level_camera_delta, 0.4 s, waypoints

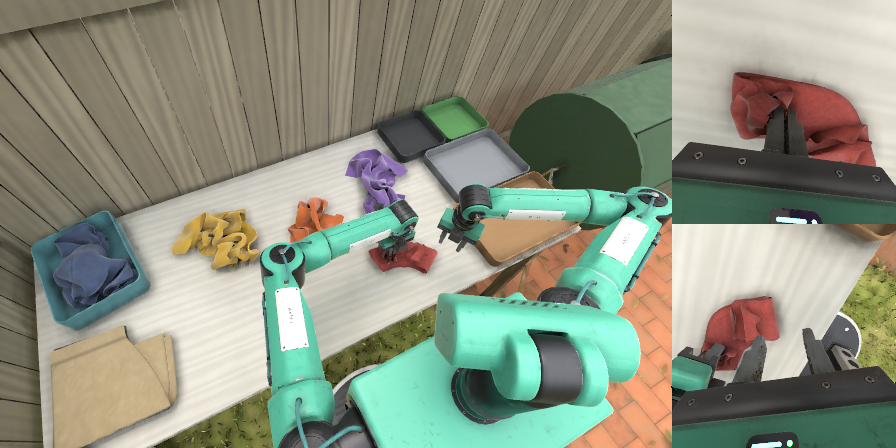R 360 928 520, 0 100 0, 86 0 -52, 44. L 199 1038 549, 0 100 0, 91 0 41, 3. Base. Camera 1067, 2 85 53, 100 -2 0

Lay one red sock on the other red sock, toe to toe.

R500500500 L501501501500500500513 B500500500
